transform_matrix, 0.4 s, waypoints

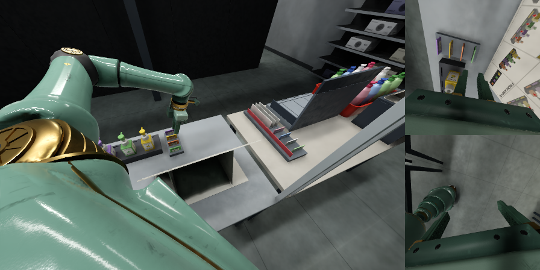R 200 -584 439, 0 0 -100, 0 -100 0, 110. L 364 423 181, -24 12 -96, -47 -88 1, 22. Base. Head 39 49. Camera 106 49 636, 51 42 -75, 63 -77 0
right matrix: 1.000 0.000 -0.003 0.200 0.000 -1.000 -0.001 -0.584 -0.003 0.001 -1.000 0.439; gripper: 0.110
left matrix: 0.849 -0.471 -0.239 0.364 -0.456 -0.882 0.118 0.423 -0.267 0.009 -0.964 0.181; gripper: 0.022
base: 0.000 0.000 0.000
head: 0.686 0.851

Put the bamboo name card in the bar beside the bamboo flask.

right matrix: 1.000 0.000 -0.003 0.200 0.000 -1.000 -0.001 -0.583 -0.003 0.001 -1.000 0.439
left matrix: 0.842 -0.489 -0.227 0.361 -0.473 -0.872 0.125 0.423 -0.259 0.002 -0.966 0.046
head: 0.685 0.850
